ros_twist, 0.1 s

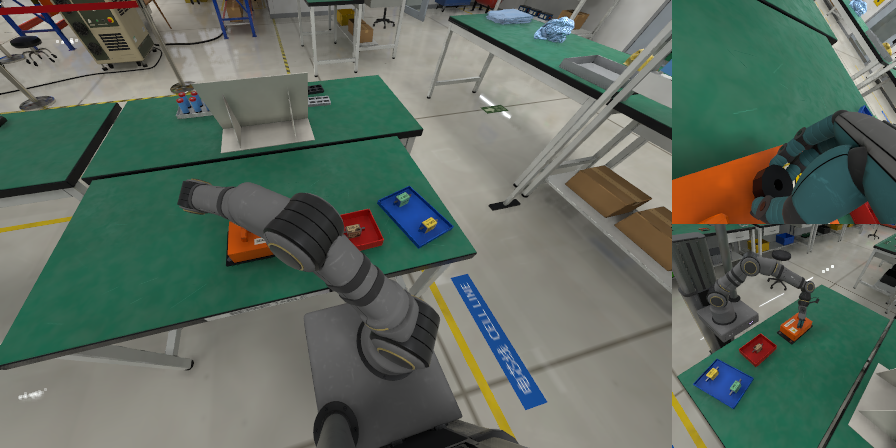R 462 264 78, 0 0 -100, 49 -87 0, 25, tips 13 20 104, 18 58 106, 3 58 105. Base. Head -14 54. Camera 11 143 622, 57 -14 -81, -24 -97 0

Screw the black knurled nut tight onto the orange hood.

twist: {linear: {x: -0.003, y: -0.002, z: -0.002}, angular: {x: 0.02, y: -0.01, z: 0.12}}
gripper: {position: 0.027}
thumb: {thumb_x: 0.005, thumb_y: -0.010, thumb_z: 0.001}
index: {index_x: 0.000, index_y: 0.000, index_z: 0.000}
middle: {middle_x: 0.000, middle_y: 0.000, middle_z: 0.000}
cmd_vel: {linear: {x: 0.000, y: 0.000}, angular: {z: 0.00}}
head: {pan: 0.00, tilt: 0.00}
